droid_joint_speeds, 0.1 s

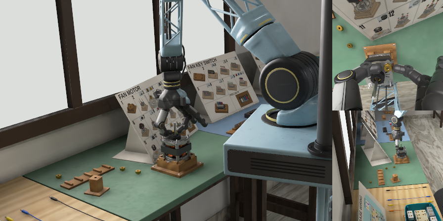R joints 12 40 -24 117 32 30 56, 550 -306 919, 0 0 -100, -44 -90 0, 26, tips 0 -26 158, 30 125 157, 0 23 160, -30 125 157. Torso joints 580. Base. Camera -184 1257 1524, 42 -86 -29, -90 -42 -6

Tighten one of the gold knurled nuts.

[0.00, 0.00, 0.00, 0.00, 0.00, 0.00, 0.00, 0.88, 0.000, 0.030, 0.000, 0.000, 0.000, 0.000, 0.000, -0.030, 0.000, 0.000, 0.000, 0.000, 0.000, 0.000, 0.000, 0.00]
